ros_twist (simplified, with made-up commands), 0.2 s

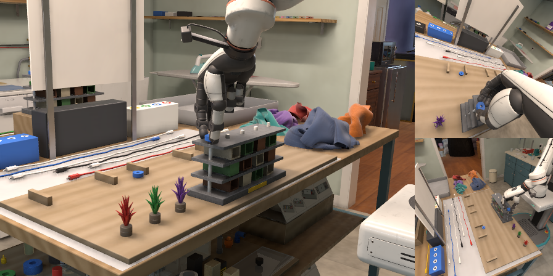R 518 175 1014, 1 2 -100, 79 -61 0, 17, tips 22 47 176, 34 87 178, 8 84 176, -14 61 79, -31 60 72. Base. Camera -74 975 1233, 59 -78 -23, -79 -61 3

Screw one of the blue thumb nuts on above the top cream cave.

twist: {linear: {x: -0.001, y: 0.002, z: -0.005}, angular: {x: -0.01, y: 0.01, z: -1.90}}
gripper: {position: 0.003}
thumb: {thumb_x: 0.000, thumb_y: 0.000, thumb_z: 0.000}
index: {index_x: 0.000, index_y: 0.000, index_z: 0.000}
middle: {middle_x: 0.000, middle_y: 0.000, middle_z: 0.000}
ring: {ring_x: 0.000, ring_y: 0.000, ring_z: 0.000}
little: {little_x: 0.000, little_y: 0.000, little_z: 0.000}
cmd_vel: {linear: {x: 0.000, y: 0.000}, angular: {z: 0.00}}
